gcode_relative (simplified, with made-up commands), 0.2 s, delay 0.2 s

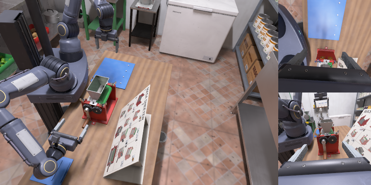R 178 -474 178, 32 94 -13, 95 -32 -1, 108. L 323 -19 294, 0 0 -100, 95 -32 0, 108. Base. Camera 377 -960 933, 12 67 -73, 99 -9 8

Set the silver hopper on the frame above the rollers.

T1 G91 G1 X-3.2 Y-8.6 Z5.6 A-2.1 B0.7 C0.0 S107.9
